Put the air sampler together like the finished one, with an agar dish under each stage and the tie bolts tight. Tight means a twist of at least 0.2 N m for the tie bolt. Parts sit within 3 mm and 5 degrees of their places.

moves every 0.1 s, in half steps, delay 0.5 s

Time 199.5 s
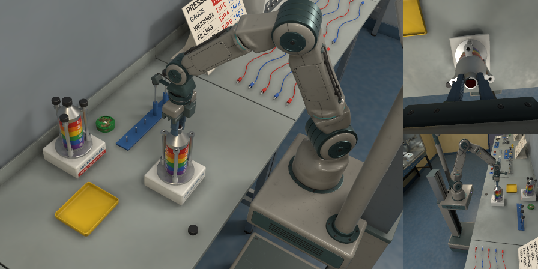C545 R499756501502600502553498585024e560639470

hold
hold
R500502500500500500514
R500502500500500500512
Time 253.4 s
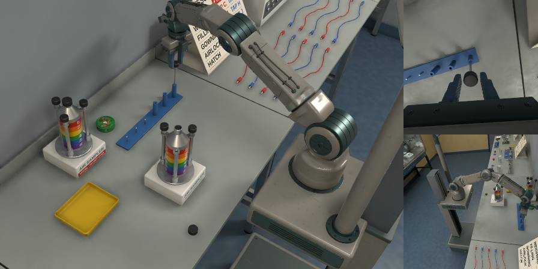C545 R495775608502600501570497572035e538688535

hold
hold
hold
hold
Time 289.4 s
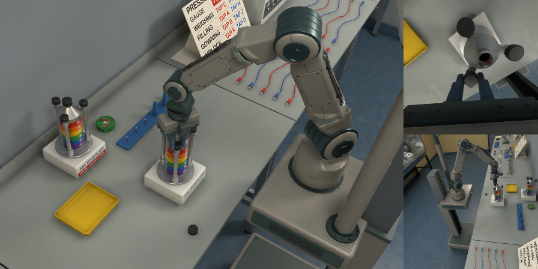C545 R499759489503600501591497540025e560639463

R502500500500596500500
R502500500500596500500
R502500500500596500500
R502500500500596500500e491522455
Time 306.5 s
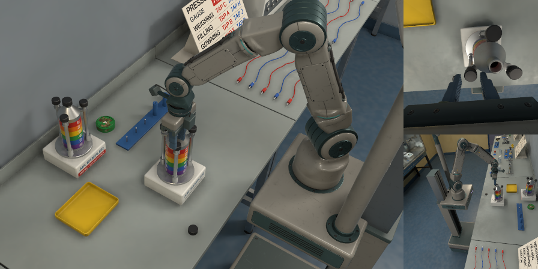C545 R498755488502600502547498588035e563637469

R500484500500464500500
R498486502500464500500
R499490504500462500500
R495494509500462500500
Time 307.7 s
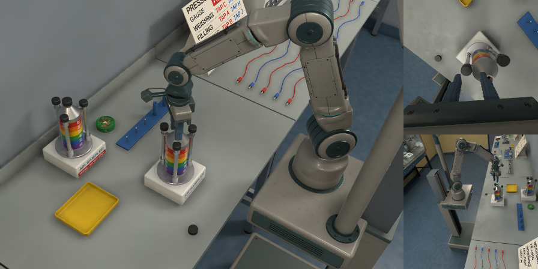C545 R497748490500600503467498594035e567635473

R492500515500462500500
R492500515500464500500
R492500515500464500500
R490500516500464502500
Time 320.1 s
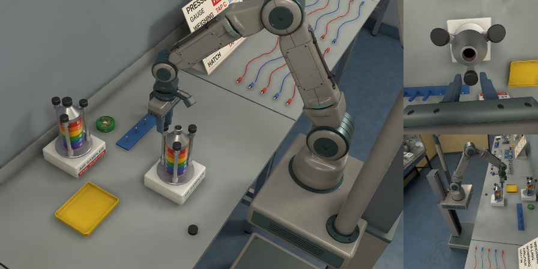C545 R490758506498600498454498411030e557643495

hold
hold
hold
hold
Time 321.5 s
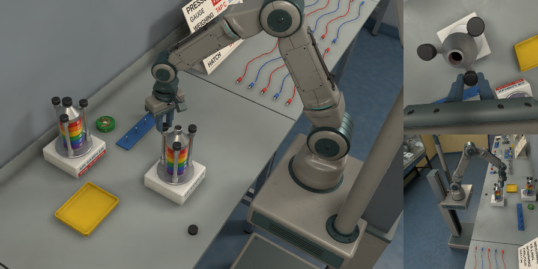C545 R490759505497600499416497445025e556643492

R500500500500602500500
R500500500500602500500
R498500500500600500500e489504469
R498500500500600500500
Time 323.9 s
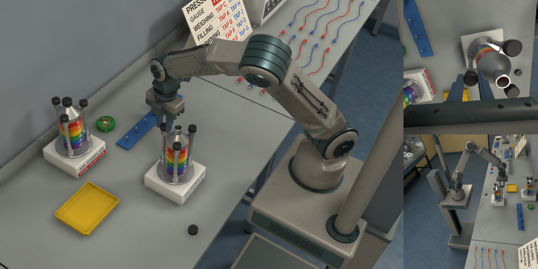C545 R490759507501600497574497433025e544652455

R500500502500530500500
R500500500500510500500
hold
hold
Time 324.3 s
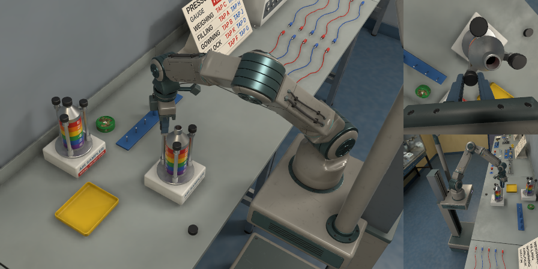C545 R491759507499600497512497401025e540658447

R500498500500500500514
R500496502500500500509
hold
R502498500500496500500
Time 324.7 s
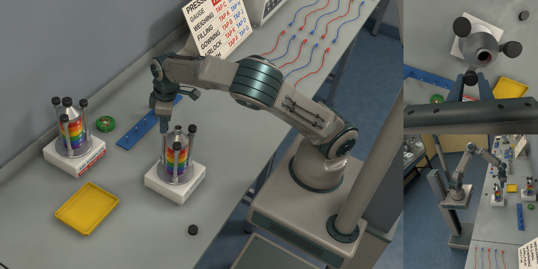C545 R491759506499600497492497400025e539660445

R500500500500478500500
R500500500500454500500
R500500500500428500500
R502500500500406500500
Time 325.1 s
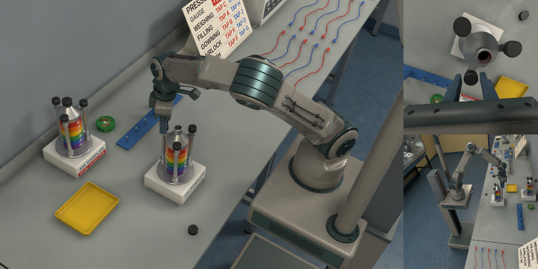C545 R490759506499600497492497400034e539660445

R502498500500396500500e515476532
R500498502500396500500
R500500500500396500500
R500500500500394500500
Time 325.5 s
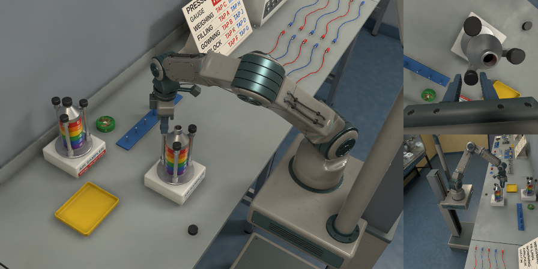C545 R490759507499600497516497401034e540658447

R500500500500394500500
R500498500500394500500
R500498500500396500500
R500500500500396500500e511488531
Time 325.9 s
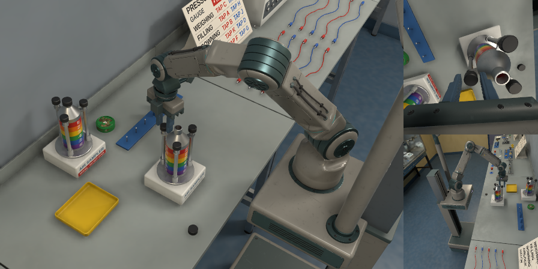C545 R490759508502600498579497439034e543653454

R500500500500394500500
R500500500500394500500
R502500502500396500500
R500500502500396500500
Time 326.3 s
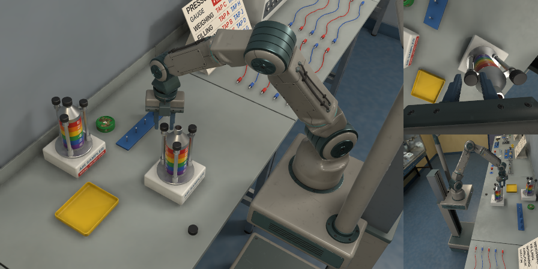C545 R489758508503600500599497512034e546648462

R500500500500394500500e508494525
R500498500500394500500
R500498498500396500500
R500500500500396500500
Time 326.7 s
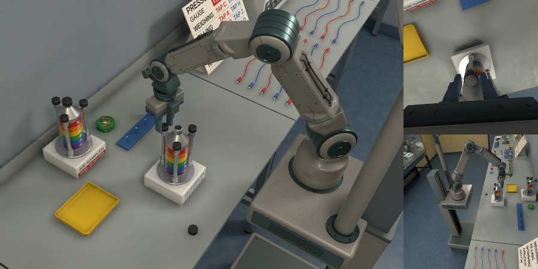C545 R488759507502600502562497578034e549646469

R500502502500394500500
R500500500500394500500
R500498500500394500500
R500498500500396500500e505498519
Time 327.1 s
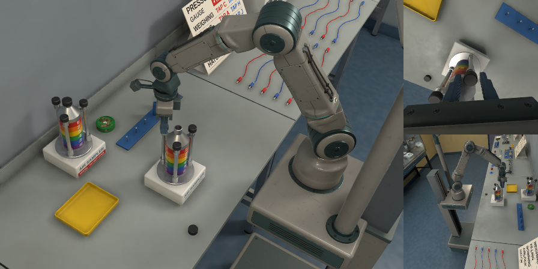C545 R488758506500600503489497599034e551644475

R500500500500396500500
R500500498500398500500
R502500502500416500500
R502500502500440500496
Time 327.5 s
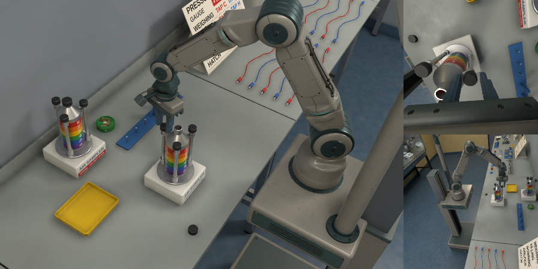C545 R488759505498600502422497563034e553643482

R500502500500468500500
R500504500500488500500
hold
R500502500
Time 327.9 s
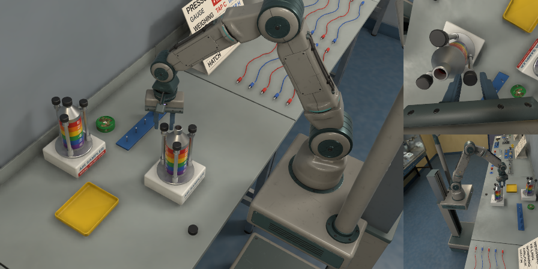C545 R489758505497600501400497493034e554643487

R500502500500502500491
hold
R500500500
hold
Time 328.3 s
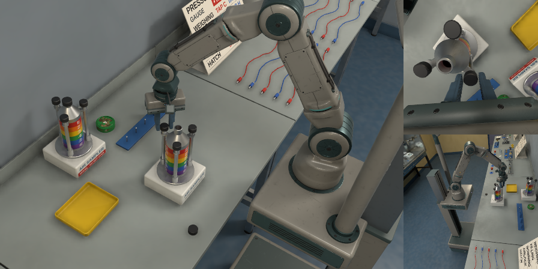C545 R490759505497600500404498472030e555643489

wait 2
R500500500500520500500
R500500500500544500500
R500500500500568500500
R500500500500586500500
R500500500500596500500
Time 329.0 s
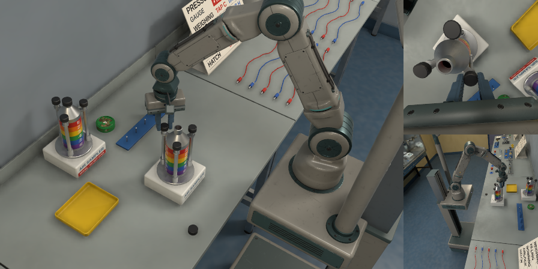C545 R490759505497600500404497473025e555643489

R500500500500598500500e491502469
R500500500500598500500
R500500500500598500500
R498500500500598500500
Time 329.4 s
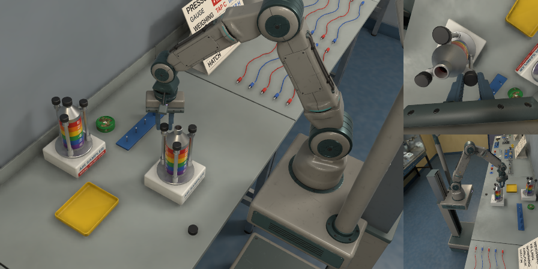C545 R489759505497600501400497502025e554643487

R498500500500598500500
R498500500500598500500
R498500500500598500500
R498500500500598500500e489508467
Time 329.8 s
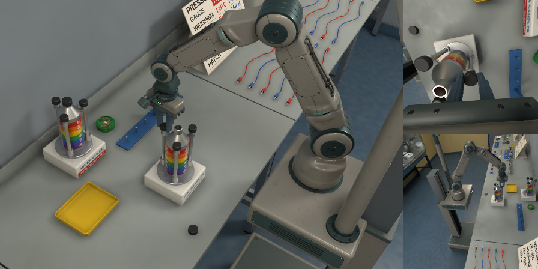C545 R489759505498600502426497567025e553643481

R498500500500598500500
R498500500500598500500
R498500502500598500500
R498500502500596500500
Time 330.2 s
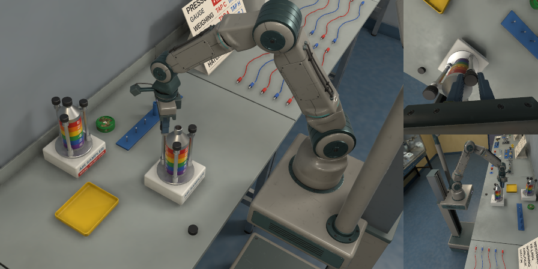C545 R488759506500600503489498599025e551644477

R498500502500596500500
R498500502502598500500e486514462
R498500502502598500500
R500500502500598500500
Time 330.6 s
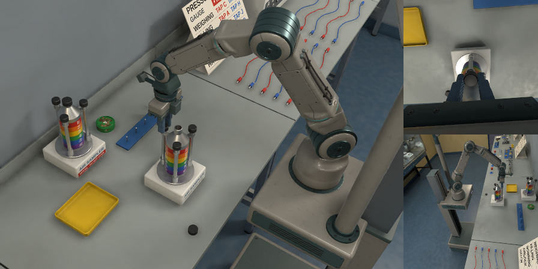C545 R488759507502600501557498582025e549645470

R500500502500598500500
R500500502500598500500e486522462
R500500502502598500500
R500500502502598500500
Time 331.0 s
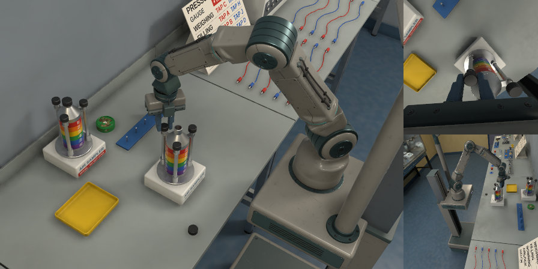C545 R489759508503600499597497524025e547648464

R500500502500598500500
R500500502500598500500
R500500502500594500500
R500500502500578500500e487526468
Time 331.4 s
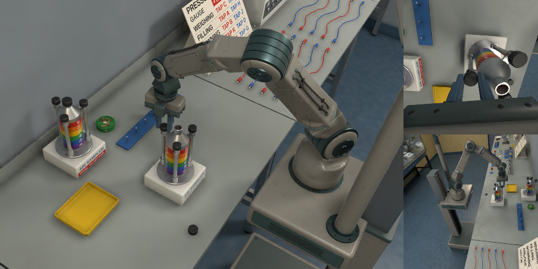C545 R490759507502600497589497454025e544651457

R500498500502556500500
R500498500502530500500
R500498500500510500500
R500500500500502500500
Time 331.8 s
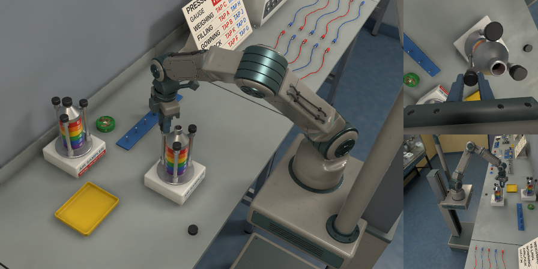C545 R490759507500600497536497407025e541656450

hold
R500500500500500500515
R500500500500500500510
hold
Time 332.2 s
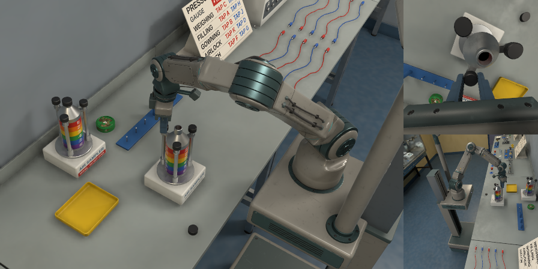C545 R491759506499600498494498400025e539660445

hold
R500498500500498500500
R500496500500488500500
R500494502500478500500
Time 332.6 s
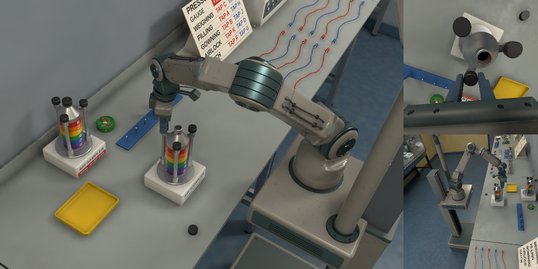C545 R491759506499600498492498400040e539660445

R502492502500466500500
R502488502500456500500
R502486500500444500500
R500484500500436500500
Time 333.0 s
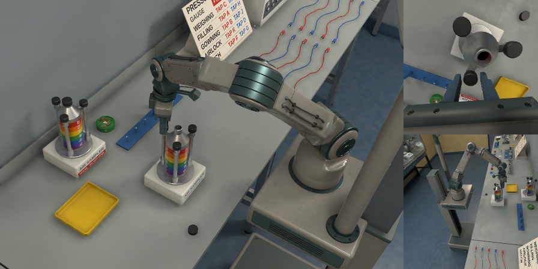C545 R490759506499600498494498400035e539660445

R500484500500434500500
R500482500500434500500
R500482500500434500500e515482520
R500484500500434500500
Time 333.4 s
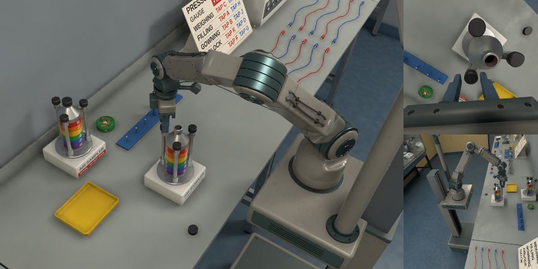C545 R491757507500600497522498402035e541657447

R500484500500432500500
R500482502500432500500
R502482502500434500500
R502484500500434498500
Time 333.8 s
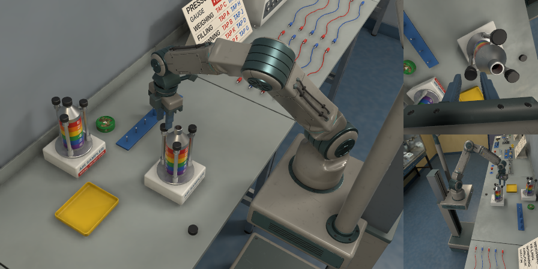C545 R490753507501600498565498424035e545652452

R504488499500432498500
R508492501500432500500
R514496500500434500500
R516498499500434500500e517486515
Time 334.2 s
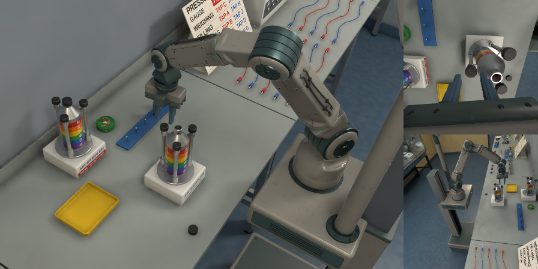C545 R490750508502600498594498465035e549648457

R516500499500434500500
R516500499500434500500
R516498499500434500500
R518500499500432500500
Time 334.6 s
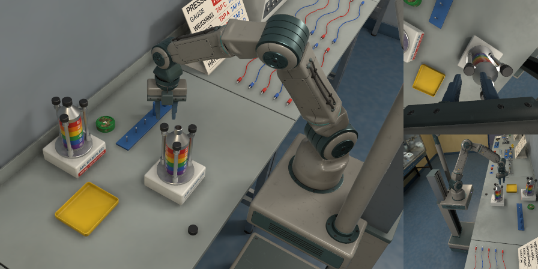C545 R490748508503600500599497514035e552644462

R518500499500432500500
R518500499500434500500
R516500499500434498500
R516500501500434498500
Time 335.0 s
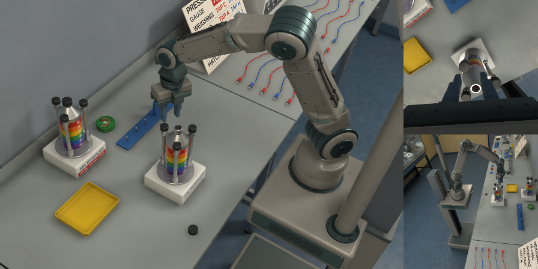C545 R493748508502600501581497559035e557641466

R516500499500434500500
R518498499500434500500
R518498501500434500500e517492507
R518500499500434500500
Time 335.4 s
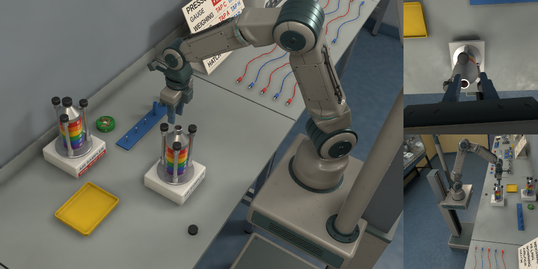C545 R497748507502600502542497590035e561638470

R518502499500432500500
R518500499500432500500
R516500501500434500500
R516498499500434500500
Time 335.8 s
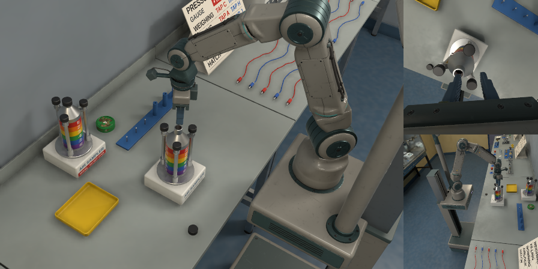C545 R500747506501600503494497600035e565636474

R516500499500434500500
R518500499500434500500
R516500499500434500500
R516502499500432500500
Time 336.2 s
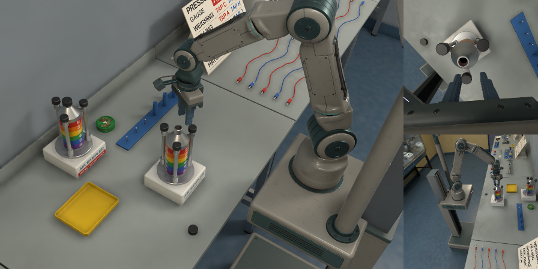C545 R504748505499600503447497585035e568635476

R512506500500432500500
R508508501500432500500
R504512501500432500500
R502516500500434500500
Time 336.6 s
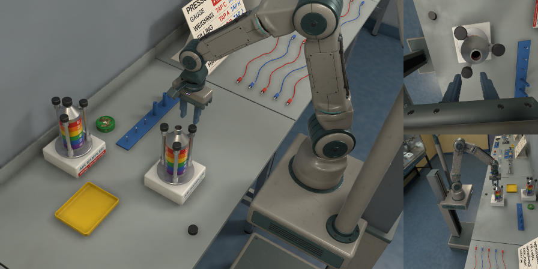C545 R508748505498600502414497550035e572633478

R500516500500434500500e488504502
R498516500500432500500
R500516500500432500500
R500516500500434500500
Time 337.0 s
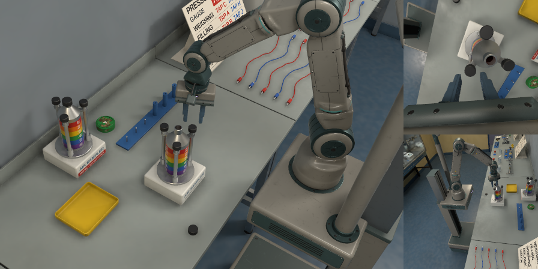C545 R511749504497600501400497502035e574633480

R500516500500438500500
R500516500500442500500
R500512500500450500500
R500510500500458500500
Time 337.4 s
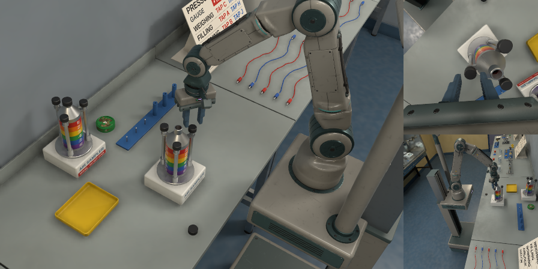C545 R511753504497600499411497454035e572633481

R500508500500468500500
R500506500500474500500e506502523
R500504502500478500500e510502537
R500504502500482502500e510502537
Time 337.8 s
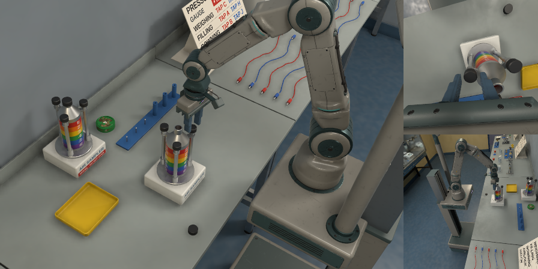C545 R512756505498600498440497420035e570634484

R500502500500488502500
hold
hold
hold
